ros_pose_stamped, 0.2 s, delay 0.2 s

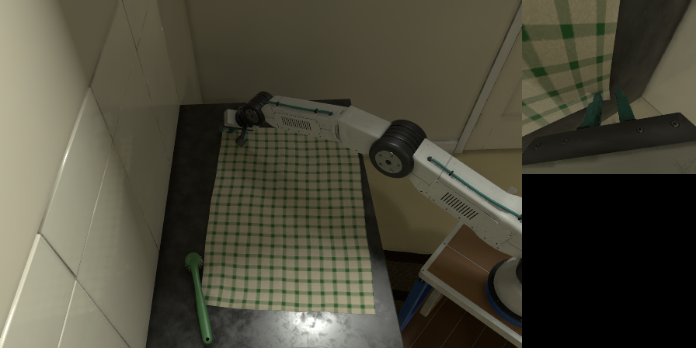R 361 -1005 28, 9 -65 -75, 77 -43 46, 24. Camera 1033 -153 1096, -44 -46 -77, -69 72 -3
pose: {position: {x: 0.3614, y: -1.0053, z: 0.0284}, orientation: {x: 0.839, y: 0.416, z: -0.113, w: 0.333}}
gripper: {position: 0.0244}

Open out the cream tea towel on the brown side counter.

pose: {position: {x: 0.3626, y: -1.0049, z: 0.0351}, orientation: {x: 0.839, y: 0.415, z: -0.113, w: 0.333}}
